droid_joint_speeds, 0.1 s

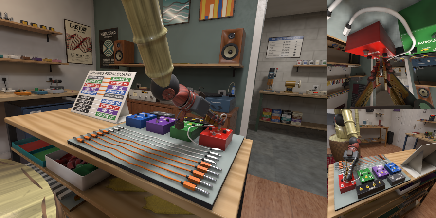R joints -7 -4 88 62 -130 35 151, 735 -39 92, 81 -35 -46, 39 92 0, 8. Torso joints 254. Camera 120 -207 253, 81 55 -20, 57 -82 4

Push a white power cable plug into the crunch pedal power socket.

[0.01, 0.04, 0.04, -0.05, -0.05, 0.02, 0.05, 1.00, 0.000]
